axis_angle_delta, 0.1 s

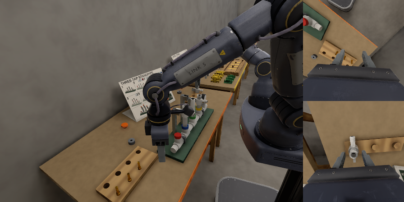R 480 -569 79, 0 0 -100, 17 99 0, 52. L 441 420 241, 0 0 -100, -36 93 0, 55. Base. Camera 281 785 628, 39 -80 -45, -91 -40 -9

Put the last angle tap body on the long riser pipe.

right position: 0.0 -0.1 -1.3; rotation: -0.60 -0.80 -0.02 0.1
left position: 0.0 0.0 0.0
base: 0.0 0.0 0.0
